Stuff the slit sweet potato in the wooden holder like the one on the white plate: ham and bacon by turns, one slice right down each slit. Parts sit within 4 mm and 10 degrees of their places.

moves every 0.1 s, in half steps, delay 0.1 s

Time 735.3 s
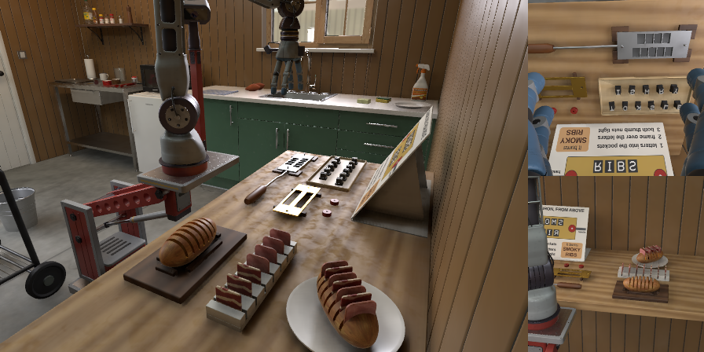C522 R520536533500600500545500589126t518426647i518574647m482574647r482426647e429449523

hold
R498500494t500504500i500496500m500496500r500504500
R497502484t500507500i500493500m500493500r500507500
R497506470t500510500i500490500m500490500r500510500
R497510455t500510500i500490500m500490500r500510500
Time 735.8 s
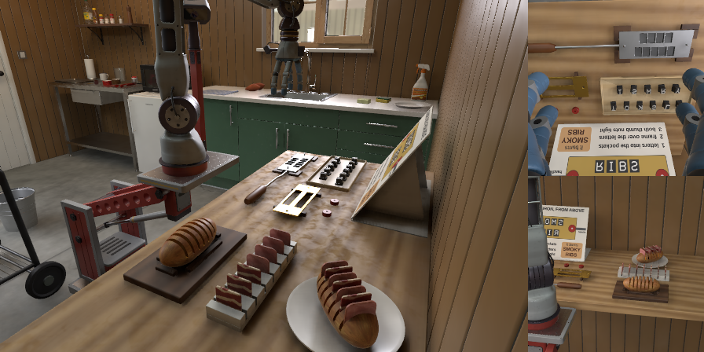C522 R519536531500600500545500589120t518432647i518568647m482568647r482432647e428449523

R495512435t500509500i500490500m500490500r500510500
R493516421t500506500i500490500m500490500r500510500
R492518409t500505500i500489500m500489500r500511500
R492518402t500505500i500489500m500489500r500511500
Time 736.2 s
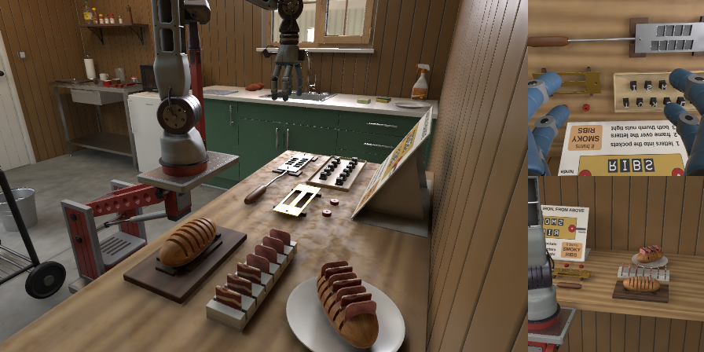C522 R518539517500600501545499589097t518442647i518556647m482556647r482444647e428449523

R492518402t500507500i500489500m500489500r500511500
R491518405t500508500i500489500m500489500r500511500
R489518405t500508500i500489500m500489500r500511500
R488516403t500508500i500489500m500489500r500511500
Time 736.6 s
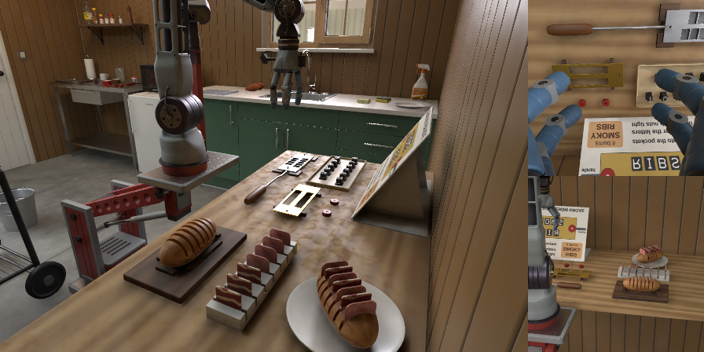C522 R517543497500600501545499589075t518451647i518542647m482542647r482458647e430449522

R488516403t500508500i500488500m500488500r500512500
R488518401t500508500i500488500m500488500r500512500
R492518400t500509500i500488500m500488500r500512500
R494518402t500510500i500488500m500488500r500512500
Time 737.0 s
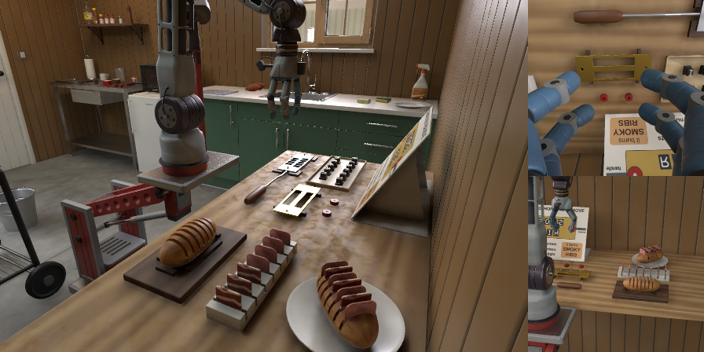C522 R514546477500600501545499589052t518461647i518529647m482529647r482471647e436449519

R494520402t500511500i500494500m500494500r500506500
R493518404t500511499i500495499m500495499r500505499
R492516402t500511499
R492516400t500506500
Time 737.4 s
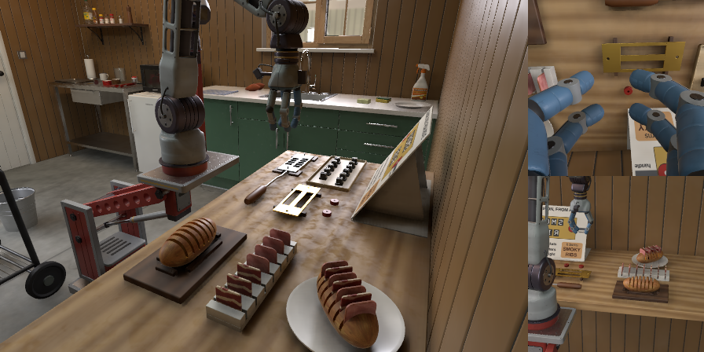C522 R513550456500600501545499589030t518474647i518520647m482520647r482480647e444451511

R490520396t500505500
R489522397t500502499i500495499m500495499r500505499
R488530401t500509497i500486495m500485495r500514495
R488538410t500502499i500498499m500498499r500502499
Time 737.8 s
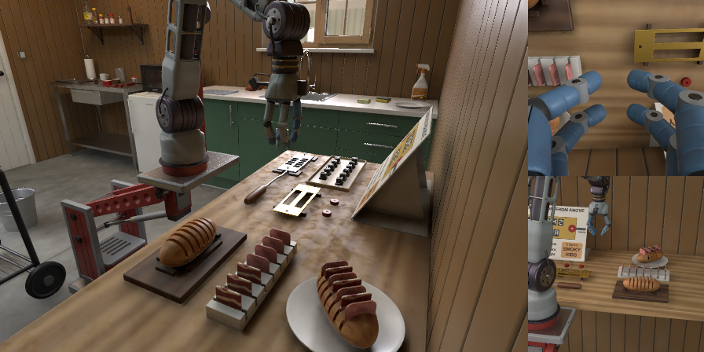C522 R511554435500600501545499589020t518481646i518517646m482517646r482483646e451454500

R490550417t500499501i500505501m500505501r500495501
R493562421m500509503
R498572430i500505502r500495502
R502576441
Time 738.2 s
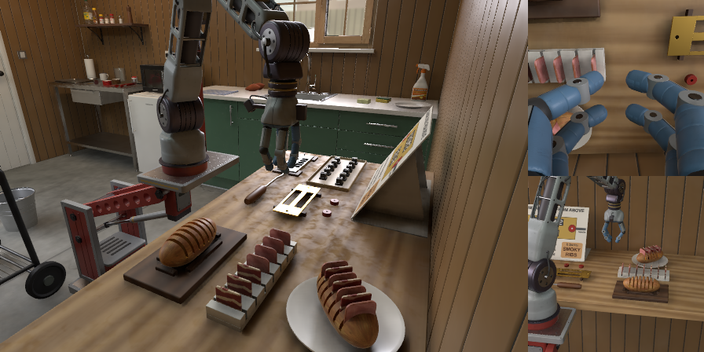C522 R509565418500600501545499589021t518481646i518518646m482518646r482482646e457460486

R502570458
R504562470
R503548482
R500534487
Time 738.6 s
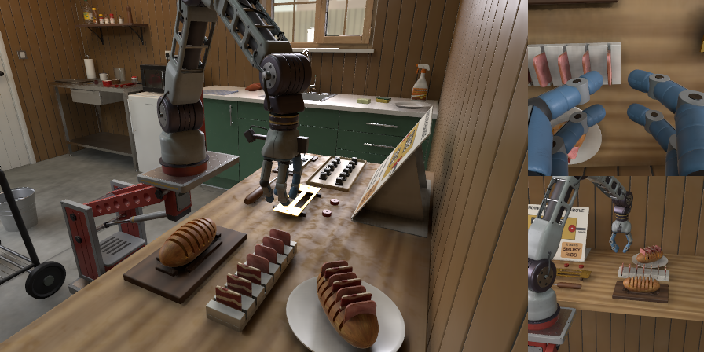C522 R510579409500600500545500589022t518481646i518519647m482519646r482481647e462467475

R500518492
hold
hold
hold
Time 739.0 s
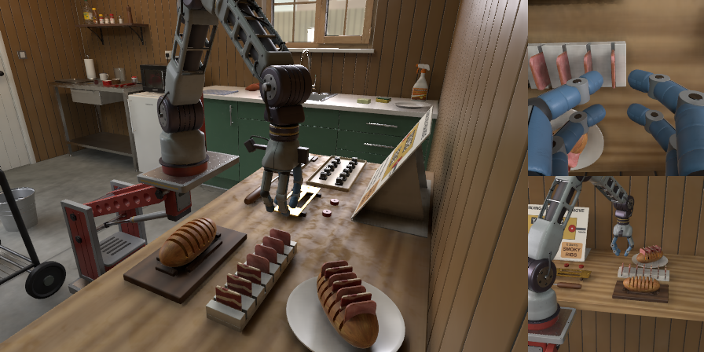C522 R510583408500600500545500589022t518481646i518519647m482519646r482481647e464469473

hold
R500504500t500503500i500497500m500497500r500503500
R502510499t500507498i500489497m500489497r500511497
R499520498t500501500i500499500m500499500r500501500
R499526498t500502500i500496499m500496499r500504499
R497532497t500498501i500503501m500503501r500497501
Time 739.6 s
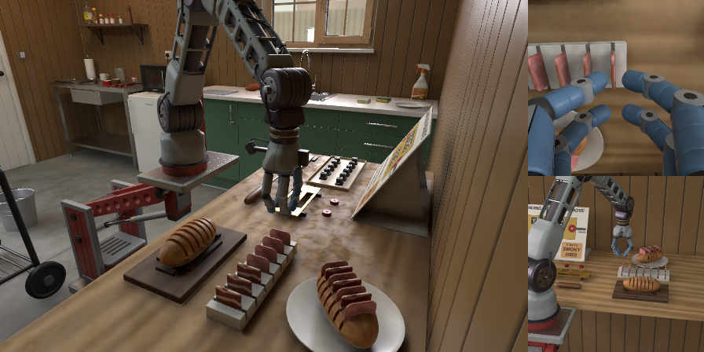C522 R510585408500600500545500589011t518486645i518513645m482513645r482487645e465469472

R499534496i500502501m500502501r500498501
R499538498
R500536500
R499534498
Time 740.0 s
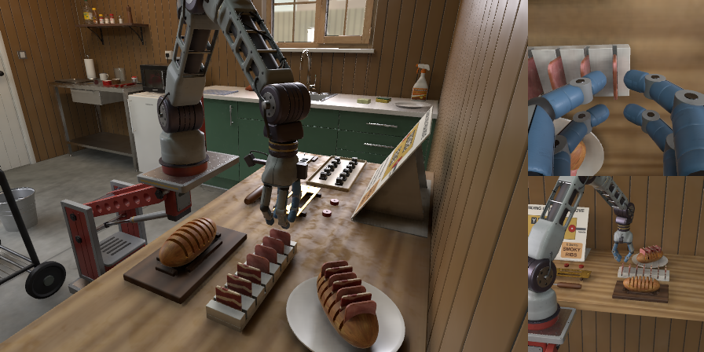C522 R509592407500600500545500589016t518484646i518516646m482515646r482484646e466472469

R499528498
R500520500
R499514502
hold
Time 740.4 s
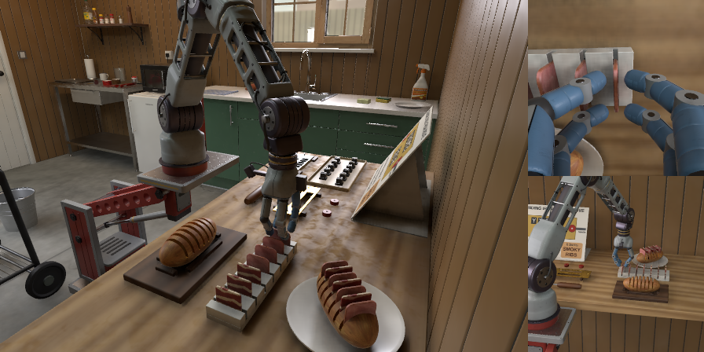C522 R509598407500600500545500589016t518484646i518516647m482516646r482484647e468474466

hold
hold
Rt500501500i500498500m500499500r500502500
R502502499t500504500i500495500m500495500r500505500
hold
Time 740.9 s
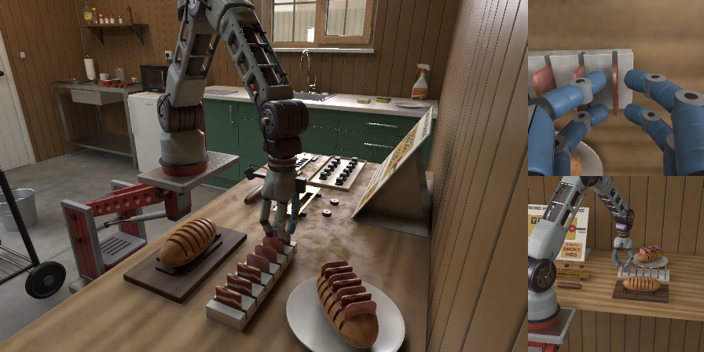C522 R509599407500600500545500589015t518484646i518515647m482515647r482485647e468475466

Rt500504500i500495500m500495500r500505500
Rt500504500i500495500m500495500r500505500
Rt500504500i500495500m500495500r500505500
Rt500504500i500495500m500495500r500505500
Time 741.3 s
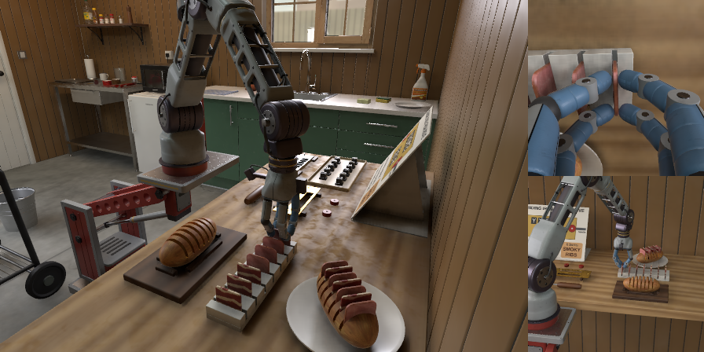C522 R510599407500600500545500589004t518490646i518509647m482510647r482491647e468475466

Rt500501500i500498499m500498499r500502499
Rt500504498i500493496m500492496r500508496
Rt500508496i500487493m500486493r500514493
Rt500511494i500483491m500483491r500517491
Rt500510495i500484493m500484492
R500498500i500485493
R500494500
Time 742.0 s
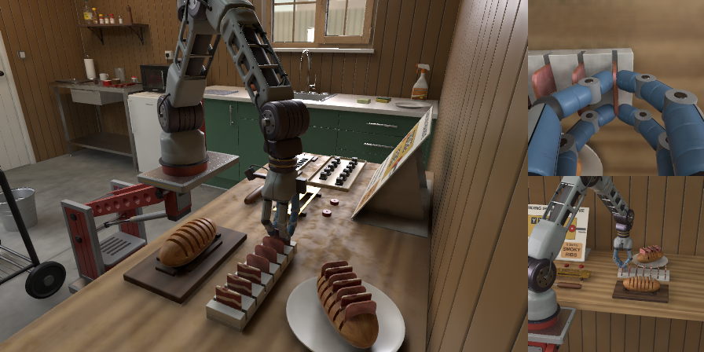C522 R510599407500600500545500589000t518492646i518507646m482507646r482492646e468475466

R500488500
R500478500
R500468500
R498456501
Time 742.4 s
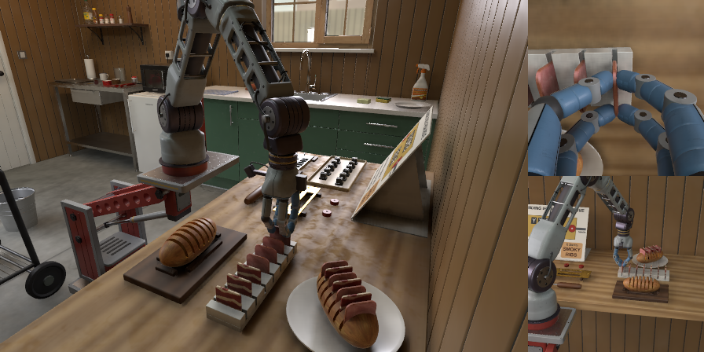C522 R510597407500600500545500589000t518492646i518507646m482508646r482492646e468474467

R497446503
R493434504
R488428503
R468436505
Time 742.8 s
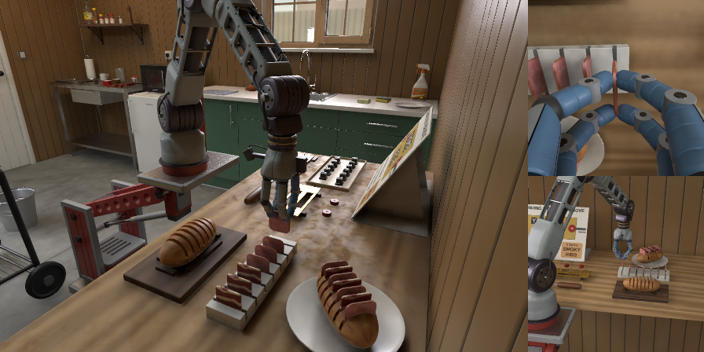C522 R509586408500600500545500589000t518492646i518507646m482508646r482492646e464469472

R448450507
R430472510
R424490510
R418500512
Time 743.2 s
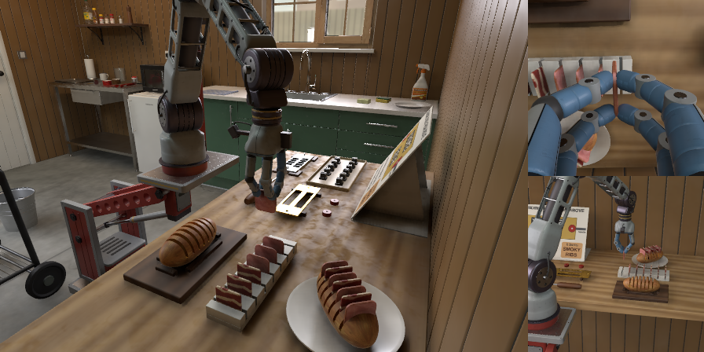C522 R499575409500600500545500589000t518492646i518507646m482508646r482492646e457463478

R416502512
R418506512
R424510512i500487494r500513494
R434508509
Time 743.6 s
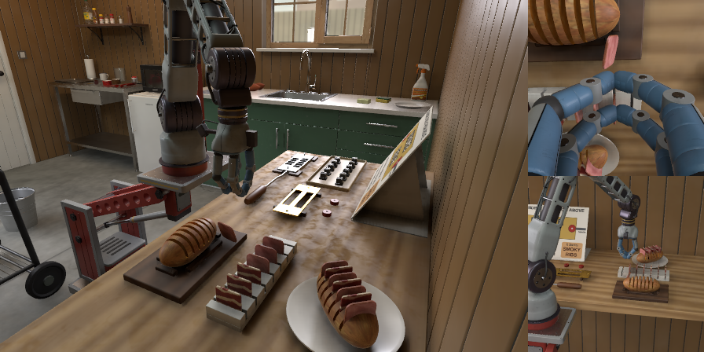C522 R482576411500600500545500589000t518493645i518504645m482505645r482495645e448459482

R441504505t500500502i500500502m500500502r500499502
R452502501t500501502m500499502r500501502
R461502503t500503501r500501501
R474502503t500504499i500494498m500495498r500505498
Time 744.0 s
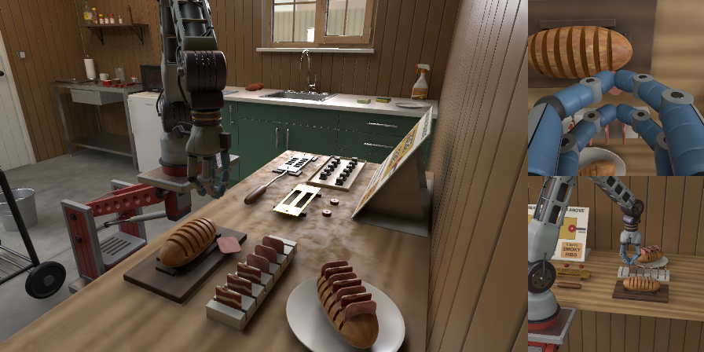C522 R470577413500600500545500589000t518492647i518506647m482506647r482494647e443458484

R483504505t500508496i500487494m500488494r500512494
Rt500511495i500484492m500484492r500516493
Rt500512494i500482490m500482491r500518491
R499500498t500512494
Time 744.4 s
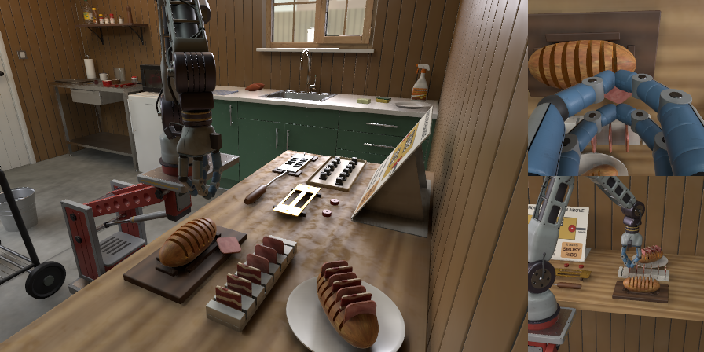C522 R466577413500600500545500589000t518494647i518505647m482505647r482495647e442457484

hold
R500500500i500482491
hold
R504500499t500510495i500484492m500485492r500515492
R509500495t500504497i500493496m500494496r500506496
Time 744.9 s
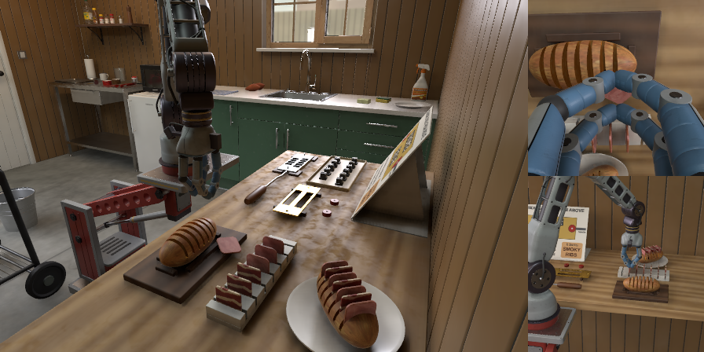C522 R466577413500600500545500589000t518494647i518505647m482505647r482495647e442457484

R519502492t500496499i500504499m500504499r500496499
R529502492t500494500i500508500m500507500r500492500
R538502489i500507500
R548500486
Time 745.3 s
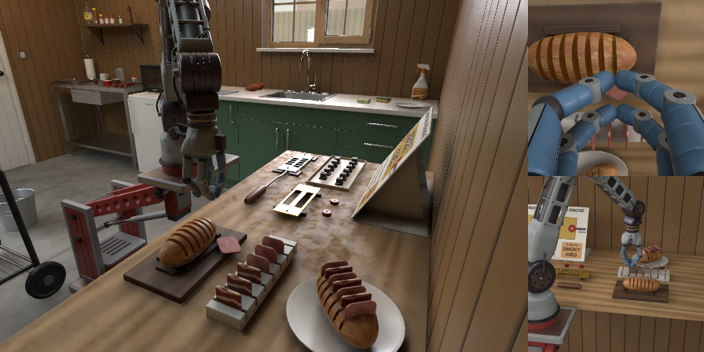C522 R469578412500600500545500589001t518491646i518508646m482508646r482492646e443458483

R561504480
R574508476m500501500
R581510472
R587506468
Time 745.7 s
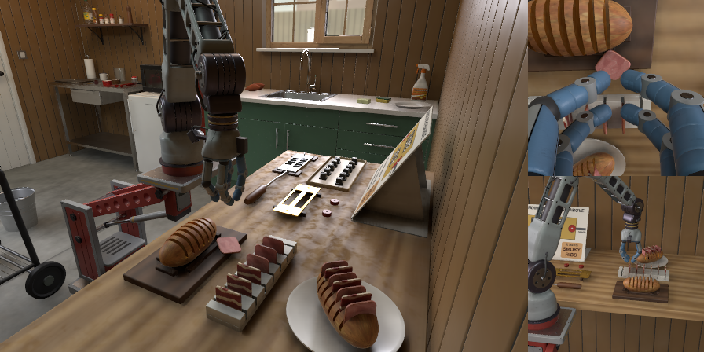C522 R481578408500600500545500589008t518488647i518512646m482512647r482487646e449461478

R584510467
R579524471
R562538476
R542548481
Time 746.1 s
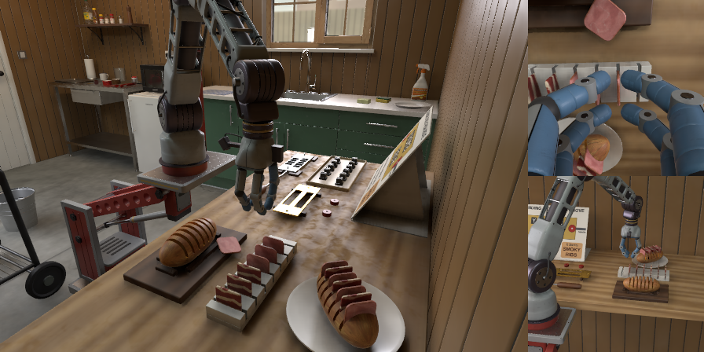C522 R499581402499600500545500589008t518488647i518512646m482512647r482487646e459468471

R524548489
R511548495
R504538499
R502526499
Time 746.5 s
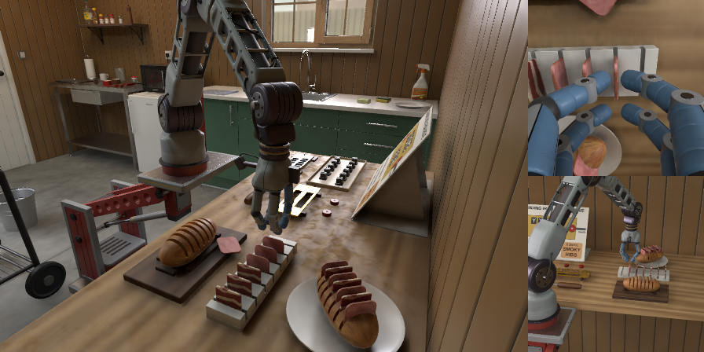C522 R505591399500600500545500589008t518488647i518512646m482512647r482487646e464474465

R500514500
R500508500
R500502500
hold
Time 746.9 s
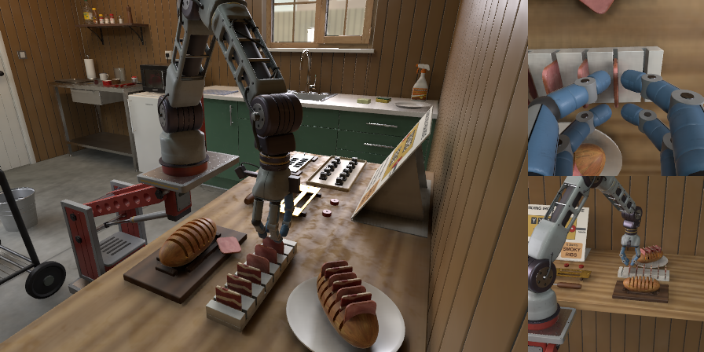C522 R505595399500600500545500589008t518488647i518512646m482512647r482487646e465475463

hold
R500502500
R500506500
R500512500
R501514502
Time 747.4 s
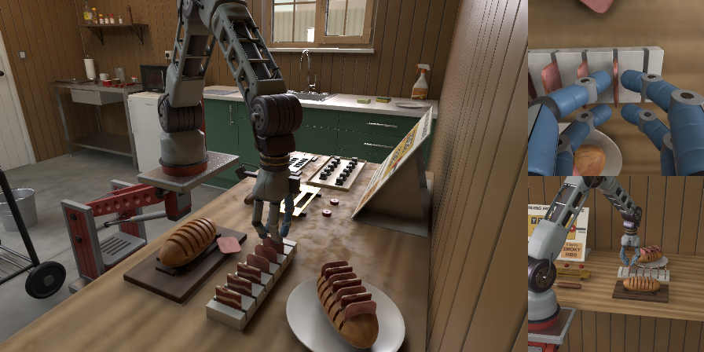C522 R505595399500600500545500589008t518488647i518512646m482512647r482487646e466476463

R501516502
R502516501
R502514499
R499508498
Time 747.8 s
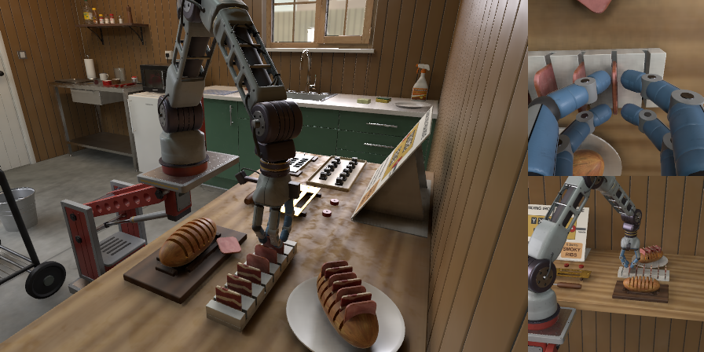C522 R505599399500600500545500589008t518488647i518512646m482512647r482487646e466477462

R498504499
hold
hold
hold
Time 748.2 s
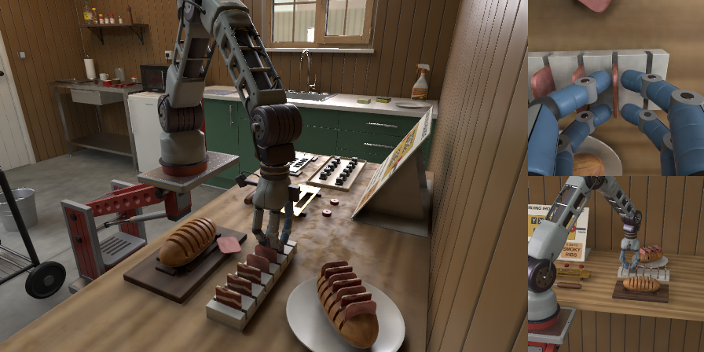C522 R505600399500600500545500589008t518488647i518512646m482512647r482487646e467477462

Rt500503500i500497500m500497500r500503500
R501500502t500505500i500496500m500495500r500505500
Rt500505500i500495500
Rt500505500i500495500m500495500r500505500
Rt500501499i500499499m500498499r500501499
R500502500t500504498i500494497m500493497r500506497
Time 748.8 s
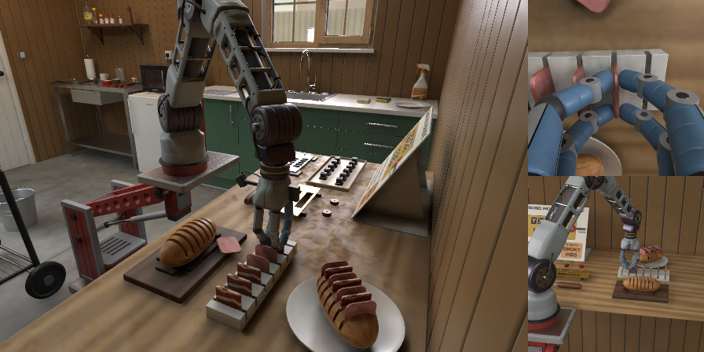C522 R505600399500600500545500589002t518492647i518509647m482509647r482491647e467477462

Rt500508496i500490495m500489495r500510495
hold
Rt500507497
hold
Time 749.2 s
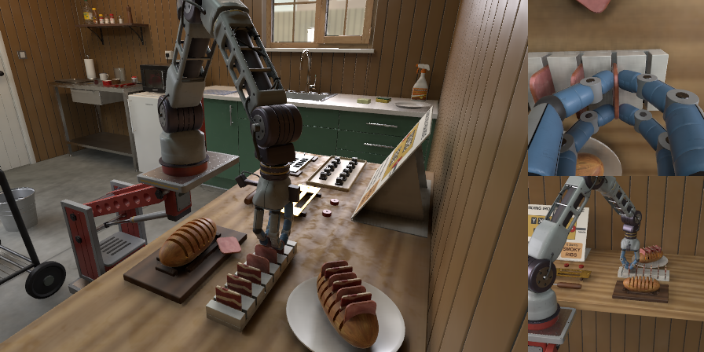C522 R505600399500600500545500589000t518492647i518508646m482508646r482492646e467477462

hold
hold
hold
R500498500
R500494500
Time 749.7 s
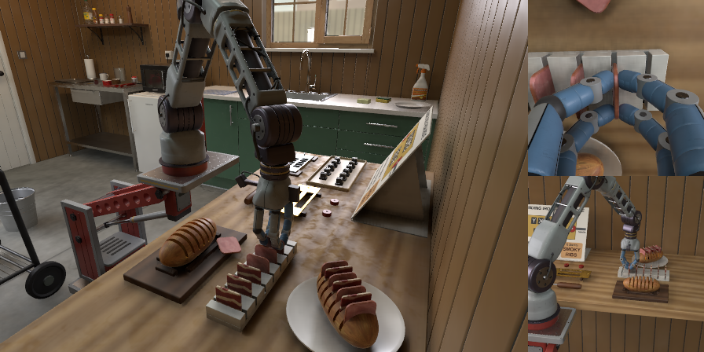C522 R505600399500600500545500589000t518492647i518508646m482508646r482492646e467477462

R500490500
R498488501
R498492501
R498494501
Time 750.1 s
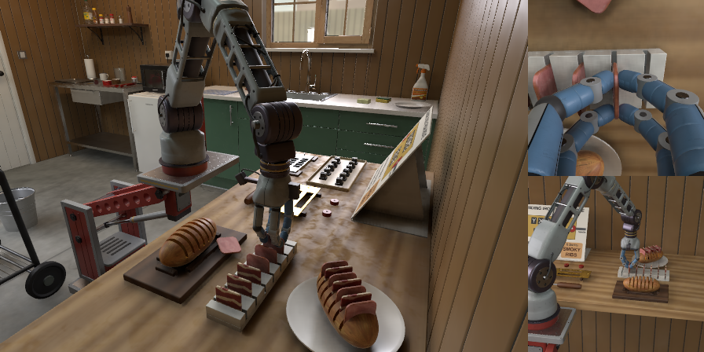C522 R505598399500600500545500589000t518492647i518509646m482508646r482492646e466477462

hold
hold
hold
hold
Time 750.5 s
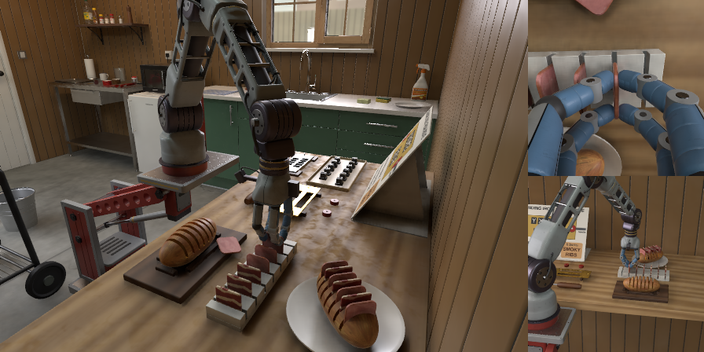C522 R505597399500600500545500589000t518492647i518509646m482508646r482492646e466476463

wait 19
R500498500
R501494498
R501490498
R500486500
R498480501
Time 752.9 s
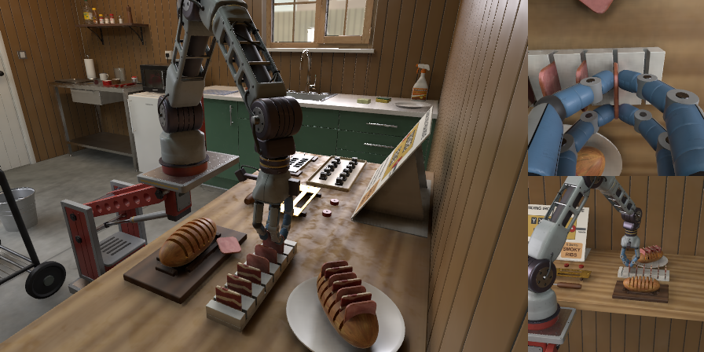C522 R505596399500600500545500589000t518492647i518509646m482508646r482492646e466476463

R498478501
R498474501
R498470501
R499462498
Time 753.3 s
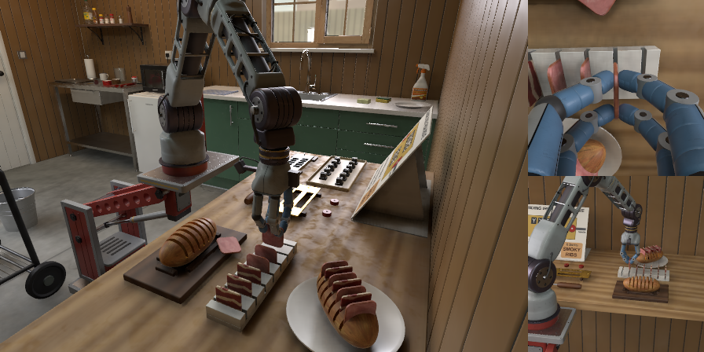C522 R505591399500600500545500589000t518492647i518509646m482508646r482492646e464474465

R499460498
R493458498
R485458498
R474460495
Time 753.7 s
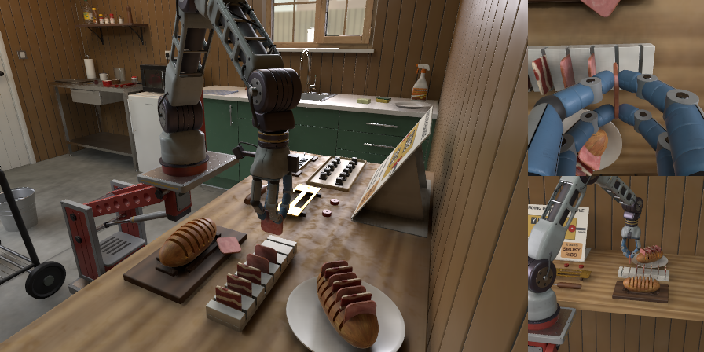C522 R504583399500600500545500589000t518492647i518509646m482508646r482492646e462471468

R467470493
R458480493
R454490493
R452496493
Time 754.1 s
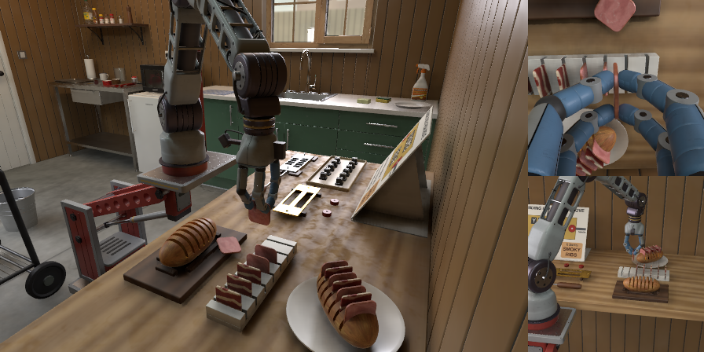C522 R496577398500600500545500589000t518492647i518509646m482508646r482492646e458468470

R452498493
R452498493
R454500493
R452500493
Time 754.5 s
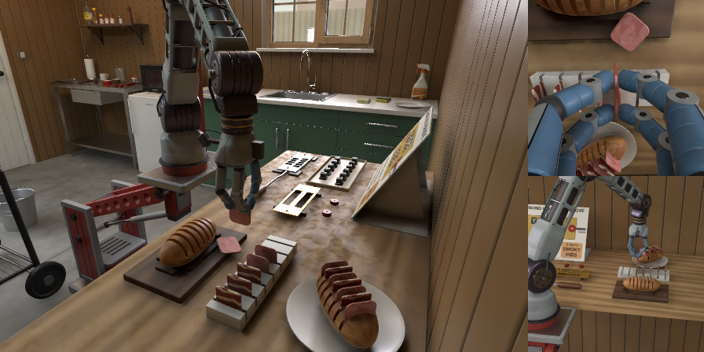C522 R486577396500600500545500589000t518492647i518509646m482508646r482492646e453466470

R450502492
R450502492
R452502491
R452500491
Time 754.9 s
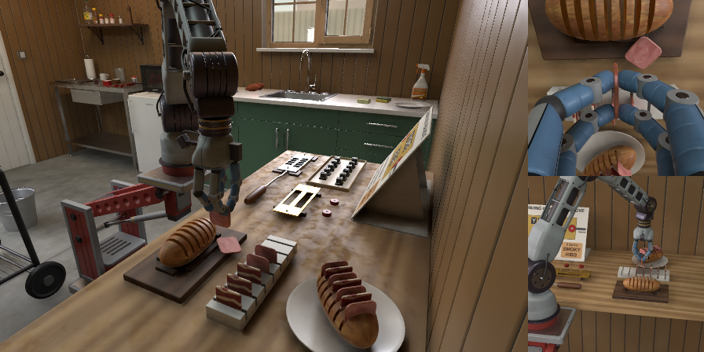C522 R476577395500600500545500589000t518492647i518509646m482508646r482492646e449465470

R452502491
R452500491
R452498491
R454498493
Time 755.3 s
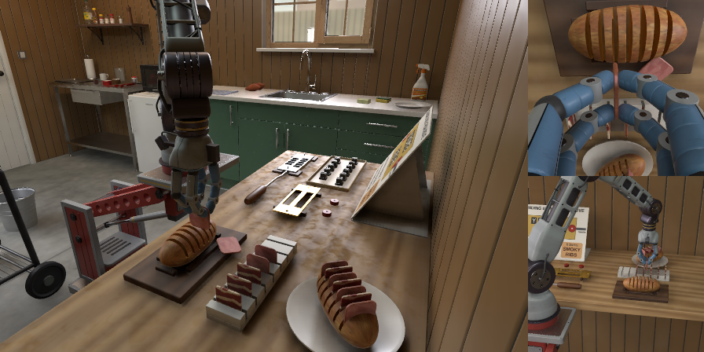C522 R466577393500600500545500589000t518492647i518509646m482508646r482492646e444465470

R457502494
R463504494
R468506497
R474510497
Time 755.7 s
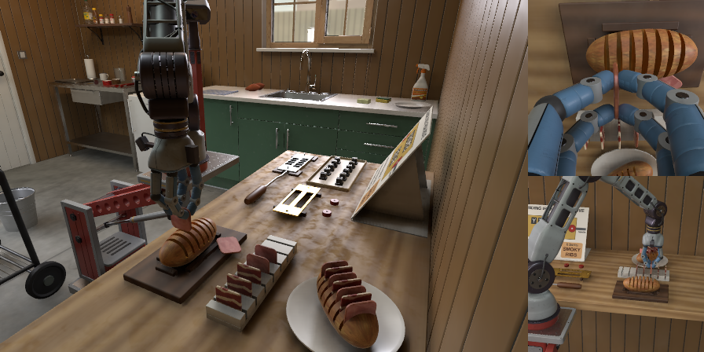C522 R458577391500600500545500589000t518492647i518509646m482508646r482492646e441464470

R480514497
R487516498
R494516500
R498510501
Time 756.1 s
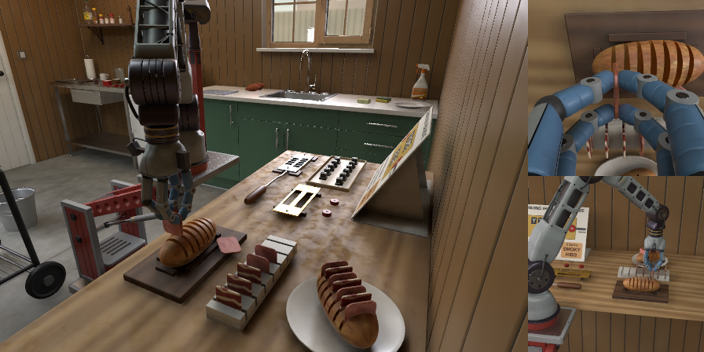C522 R454580391500600500545500589000t518492647i518509646m482508646r482492646e439465468

R500506500r500508497
hold
hold
hold
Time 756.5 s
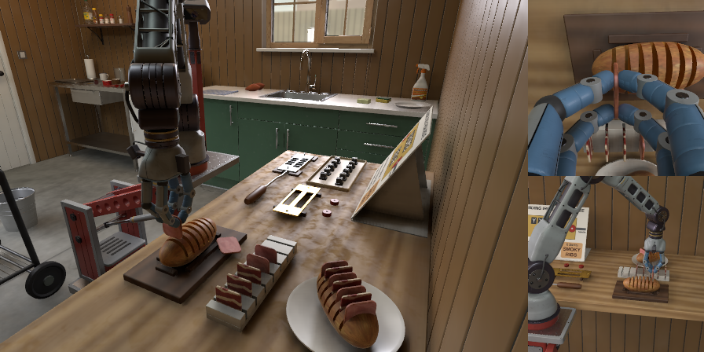C522 R454581391500600500545500589000t518492647i518508646m482508646r482491646e439465468

R500502500
R499504498
R498506499
R498504499
hold
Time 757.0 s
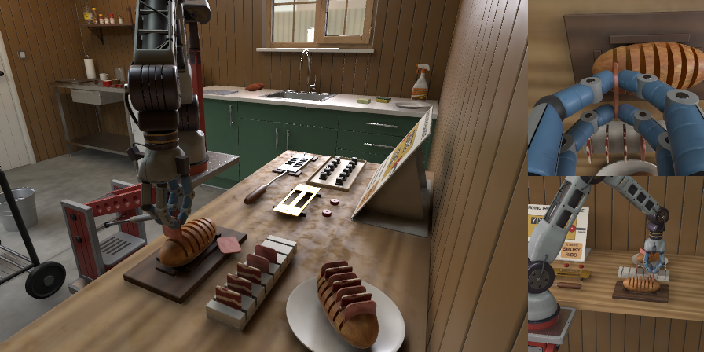C522 R453582391500600500545500589000t518492647i518508646m482508646r482491646e439466467

hold
R500500500
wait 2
R500502500
R500504500
R500508500
R498510501
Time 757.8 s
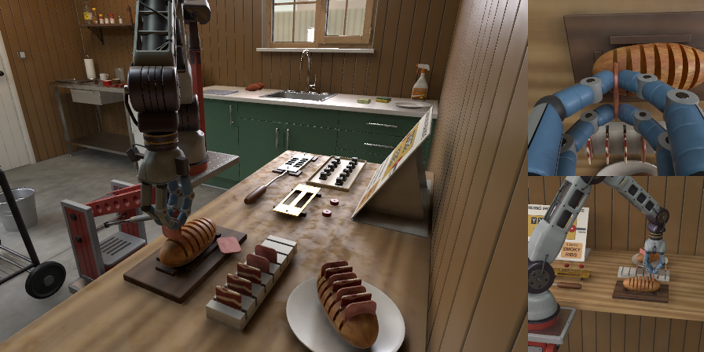C522 R453583391500600500545500589000t518492647i518508646m482508646r482491646e439466467

R498514501
R499516498
R501516498
R501516498
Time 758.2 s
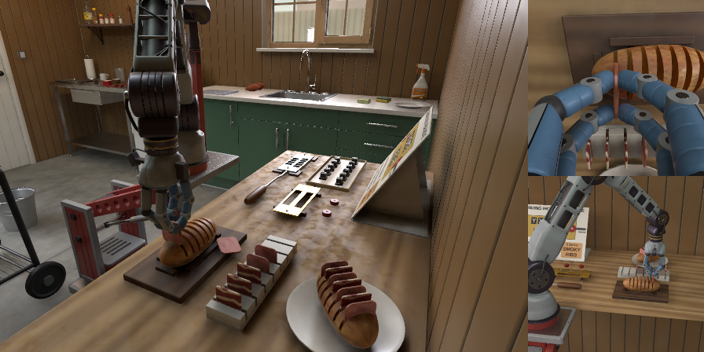C522 R453586391500600500545500589000t518492647i518508646m482508646r482491646e439467465

R500516500
R500516500
R500512500
R500512500
